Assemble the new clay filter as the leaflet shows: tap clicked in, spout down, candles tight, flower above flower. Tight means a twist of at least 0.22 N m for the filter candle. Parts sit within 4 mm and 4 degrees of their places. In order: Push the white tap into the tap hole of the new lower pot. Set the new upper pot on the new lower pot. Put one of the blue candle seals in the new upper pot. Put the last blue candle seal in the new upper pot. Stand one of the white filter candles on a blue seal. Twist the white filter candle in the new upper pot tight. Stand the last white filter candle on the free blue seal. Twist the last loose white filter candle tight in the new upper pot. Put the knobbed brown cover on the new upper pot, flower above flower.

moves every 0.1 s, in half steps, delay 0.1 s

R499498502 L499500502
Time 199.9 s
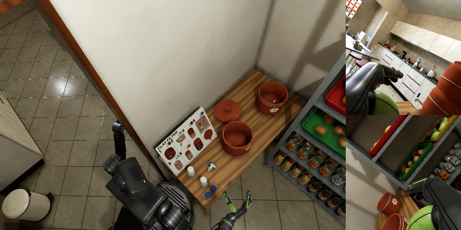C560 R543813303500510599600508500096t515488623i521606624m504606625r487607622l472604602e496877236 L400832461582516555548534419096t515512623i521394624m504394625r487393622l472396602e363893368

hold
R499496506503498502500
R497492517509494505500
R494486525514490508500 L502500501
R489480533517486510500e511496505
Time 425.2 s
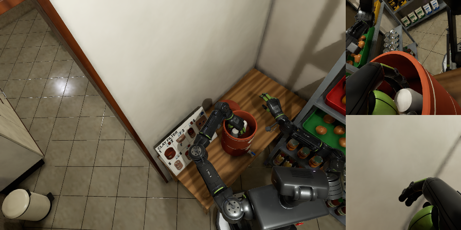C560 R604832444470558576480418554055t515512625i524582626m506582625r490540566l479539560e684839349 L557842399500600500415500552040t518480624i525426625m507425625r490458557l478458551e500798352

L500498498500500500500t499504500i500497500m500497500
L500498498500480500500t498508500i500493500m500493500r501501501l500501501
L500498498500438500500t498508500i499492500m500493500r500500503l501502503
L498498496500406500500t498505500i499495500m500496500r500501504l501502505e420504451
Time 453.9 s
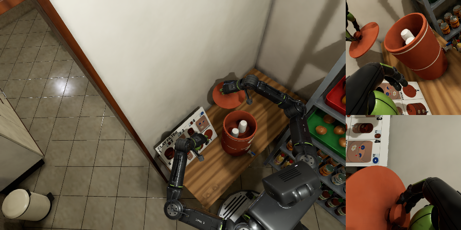C560 R550810450508587549400510498028t516524624i525569626m505566624r490543556l478542551e633797406 L503820368500600500428500431055t515488625i524418625m506418625r490460566l479461560e469793283

R515488395507536490500t501533487i496479493m500486494
R524488399508536491500
R528488405510536491500
R532490407512536492500e472484503
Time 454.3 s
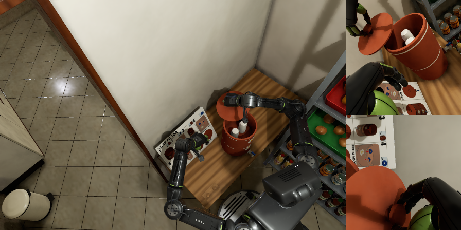C560 R555809426529582549406516529028t515524624i524569626m505566625r490543556l478542551e631796406 L504819368500600500428500431055t515488625i524418625m506418625r490460566l479461560e469793284

R533490410511536494500e474464504
R531494413509536500500e474458504
R527498422508534506500e480444500
R519508447504528515500e501452498 Le503500503
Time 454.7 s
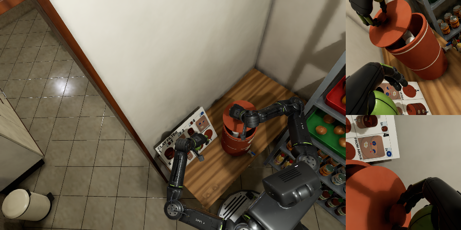C560 R562808408540579547416512553028t515525624i524569626m505566625r490543556l478542551e627787407 L503819368500600500428500431055t515488625i524418625m506418625r490460566l479461560e469793284

R509516474499520522500e518478499
R502524490498512519500e522494501
R501526498499506513500e520490498
R499514497
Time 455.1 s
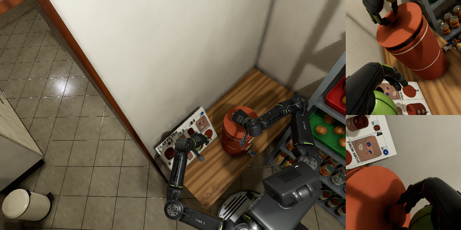C560 R563813405535583543421501561028t515524624i524569626m505565625r490543556l478542551e630784406 L503819368500600500428500431055t515488625i524418625m506418625r490460566l479461560e469793284

hold
hold
hold
R502498501494500504500
